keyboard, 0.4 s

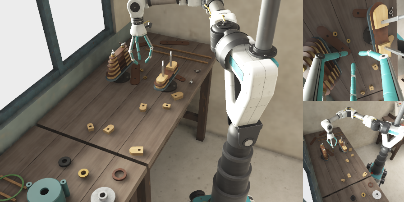R -79 912 1466, 4 99 -12, 25 -13 -96, 43, tips 0 -29 199, 23 14 199, -24 14 199. Base. Camera 1051, -2 63 78, 100 3 0

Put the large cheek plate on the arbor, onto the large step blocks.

> a22 f67 s1 k1 e2 l1 z5
